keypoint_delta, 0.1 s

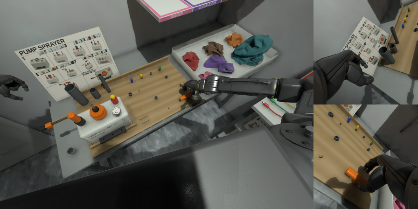R 177 603 404, 0 100 0, -50 0 87, 38, tips 13 14 104, 20 65 105, 5 64 105, -8 34 56, -17 33 50. L -517 409 272, 0 100 0, -5 0 -100, 16, tips 13 -19 105, 13 -60 105, 5 -36 62, -8 -34 55, -18 -32 50. Base. Head -15 61. Camera 681, 0 88 48, 100 0 0

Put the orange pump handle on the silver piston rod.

R498515500503498493499500502t500500500i500500500m500500500r501500500l500500499 L500500500t501501500i500500500m500500500r500500500l500500500 B500500500
